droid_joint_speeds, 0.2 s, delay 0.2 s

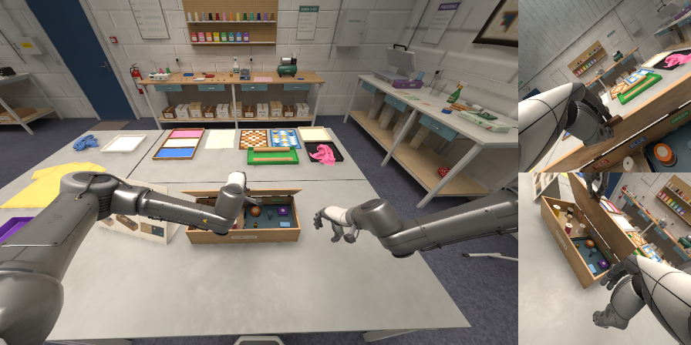R joints 81 76 -129 131 1 -34 97, 476 -251 250, -7 -3 -100, 87 48 -7, 51, tips 13 17 134, 25 85 135, 6 85 135, -11 43 71. L joints 64 42 -94 115 0 -83 110, 647 72 304, 41 1 -91, -91 -3 -41, 12, tips 16 -36 134, 26 -64 135, 7 -64 136, -11 -43 72. Torso joints 937. Base. Head 0 41. Camera 140 -1 843, 75 0 -66, 0 -100 0

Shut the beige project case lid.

[0.01, 0.01, 0.00, 0.01, 0.01, 0.00, -0.01, 0.51, 0.000, 0.000, 0.000, 0.000, 0.000, 0.000, 0.000, 0.000, 0.000, 0.000, 0.000, 0.000, -0.18, -0.10, -0.21, -0.03, -0.54, -0.24, 0.18, 0.90, 0.000, 0.000, 0.000, 0.000, 0.000, 0.000, 0.000, 0.000, 0.000, 0.000, 0.000, 0.000, -0.004, 0.000, 0.000, 0.00, 0.00, 0.00]
